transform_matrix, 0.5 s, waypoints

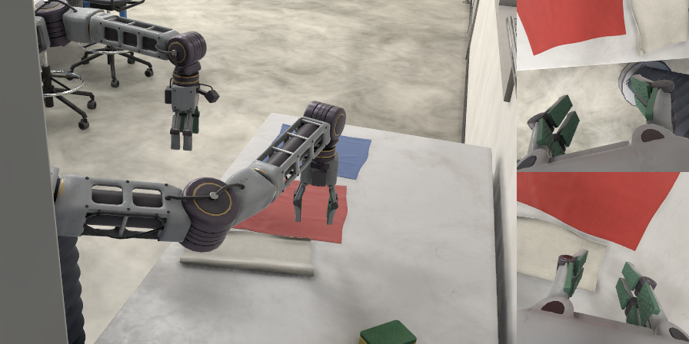R 739 -174 104, 0 0 -100, 84 -54 0, 60. L 552 149 187, -1 0 -100, -54 -84 0, 95. Camera -47 -1269 889, 44 77 -46, 88 -47 5
right matrix: 0.543 0.840 -0.002 0.739 0.840 -0.543 0.002 -0.174 0.000 -0.003 -1.000 0.104; gripper: 0.060
left matrix: 0.844 -0.536 -0.008 0.552 -0.536 -0.844 0.001 0.149 -0.007 0.003 -1.000 0.187; gripper: 0.095

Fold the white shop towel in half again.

right matrix: 0.562 0.827 -0.004 0.716 0.827 -0.562 0.000 -0.201 -0.002 -0.003 -1.000 0.042; gripper: 0.035
